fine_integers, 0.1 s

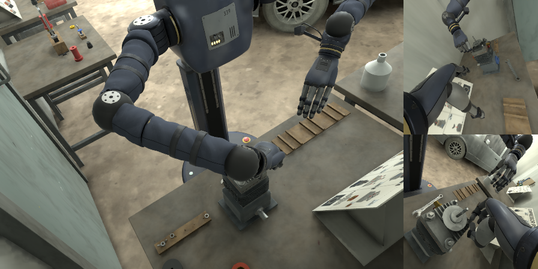R 523 -164 204, -3 7 -100, -42 91 8, 0, tips 13 37 104, 19 56 106, 7 45 63, -10 43 56, -24 41 52. L 440 75 248, 4 -19 -98, -47 87 -18, 96, tips 15 14 122, 21 -109 123, 4 -109 124, -13 -109 121, -28 -107 100. Base. Camera 896 -457 894, -63 25 -74, 52 84 -16
52260,-16390,20409,6675,-30574,-1236,0,1308,3743,10360,1896,5560,10553,680,4459,6289,-966,4294,5610,-2391,4063,5150,43951,7519,24802,7540,-30247,2972,9600,1532,1443,12171,2132,-10851,12314,372,-10886,12388,-1284,-10941,12078,-2789,-10676,9999,0,0,0

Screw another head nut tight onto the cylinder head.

52216,-16305,20094,9165,-29853,-1217,430,1208,3243,10560,1796,6060,10653,659,4468,6293,-1069,4319,5685,-2327,4018,5143,43995,7535,24759,7539,-30236,2967,9600,1535,1454,12168,2137,-10846,12316,368,-10890,12383,-1281,-10959,12072,-2806,-10716,9942,-2,1,-7
